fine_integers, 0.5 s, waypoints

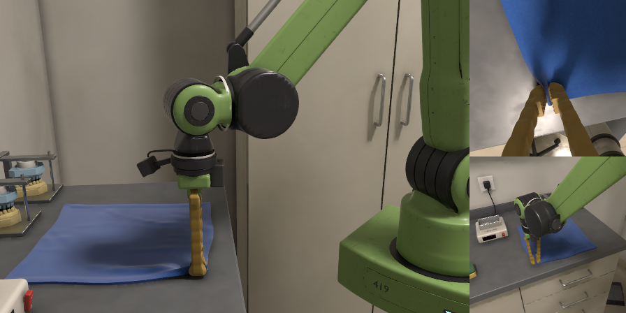R 476 -256 20, 0 0 -100, -74 -67 0, 3. Camera 937 220 392, -73 -62 -28, -65 76 -1
47576,-25587,1957,-28689,12780,-39,281

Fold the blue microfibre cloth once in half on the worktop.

47090,-26604,5849,-28689,12782,-41,0
